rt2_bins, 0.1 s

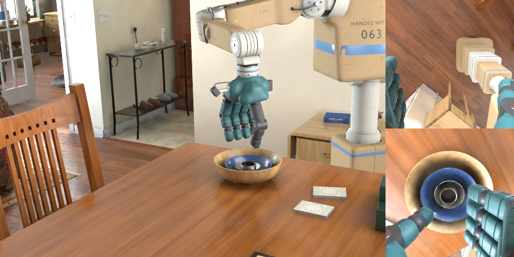R 367 -577 135, -1 2 -100, -99 -17 1, 54, tips 0 -41 181, 43 39 184, 14 39 184, -14 39 184, -43 39 184. L 283 335 434, 0 1 -100, 0 -100 -1, 156, tips 0 97 180, 43 -93 183, 14 -93 183, -14 -93 183, -43 -93 183. Camera 1868 -1067 641, -93 20 -29, 22 97 -4

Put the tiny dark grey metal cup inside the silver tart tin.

0 128 127 140 128 128 128 114 128 124 128 128 133 128 128 133 128 128 133 128 128 133 128 128 128 128 128 128 128 0 128 128 128 128 128 128 128 128 128 128 128 128 128 128 128
